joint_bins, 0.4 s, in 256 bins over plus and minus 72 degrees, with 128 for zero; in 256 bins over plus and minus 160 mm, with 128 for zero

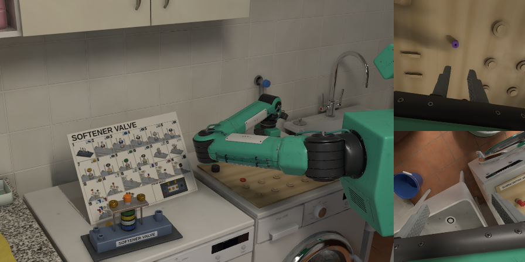R joints 81 66 -61 122 98 -110 56, 461 -334 216, 0 0 -100, 0 100 0, 110. L joints 75 37 -73 96 -101 99 -20, 614 181 78, 0 0 -100, -97 -23 0, 30. Torso joints 604. Base. Camera -1030 911 869, 90 -25 -37, -26 -97 2

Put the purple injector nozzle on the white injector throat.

128 128 128 128 128 128 128 255 128 119 126 119 125 126 127 69 128 128 128 128
